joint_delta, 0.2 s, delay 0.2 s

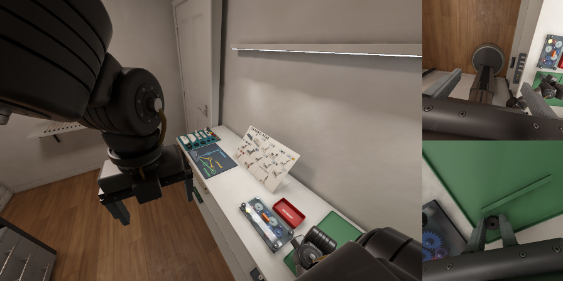R joints -19 -5 39 118 38 -103 21, 175 -462 22, 0 0 -100, -99 11 0, 25. L joints 141 4 -93 119 -60 43 -144, 317 -1 537, 0 0 -100, 0 -100 0, 110. Torso joints 935. Base. Head -23 34. Camera 132 -34 799, 76 -32 -57, -39 -92 0

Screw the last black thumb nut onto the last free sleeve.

R481550465565470421582475 L500500499499500500499500 B500500500
